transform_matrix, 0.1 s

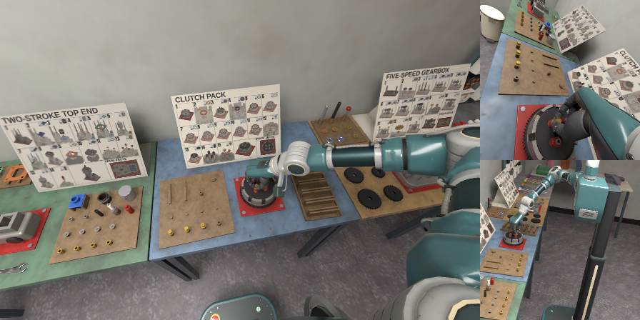R 465 -140 904, 0 -1 -100, 58 82 0, 0, tips 16 36 123, 17 56 125, 7 44 66, -10 40 58, -21 40 53. Base. Head -11 53. Camera 126 -19 1528, 59 -11 -80, -19 -98 0
matrix: -0.816 0.578 0.005 0.465 0.578 0.816 -0.008 -0.140 -0.009 -0.004 -1.000 0.904; gripper: 0.000; thumb: 0.016 0.036 0.123; index: 0.017 0.056 0.125; middle: 0.007 0.044 0.066; ring: -0.010 0.040 0.058; little: -0.021 0.040 0.053
base: 0.000 0.000 0.000
head: -0.192 0.924

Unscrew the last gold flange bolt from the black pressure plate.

matrix: -0.915 0.404 0.004 0.467 0.404 0.915 -0.015 -0.141 -0.010 -0.012 -1.000 0.904; thumb: 0.016 0.045 0.120; index: 0.018 0.047 0.122; middle: 0.007 0.044 0.063; ring: -0.010 0.041 0.057; little: -0.021 0.041 0.051
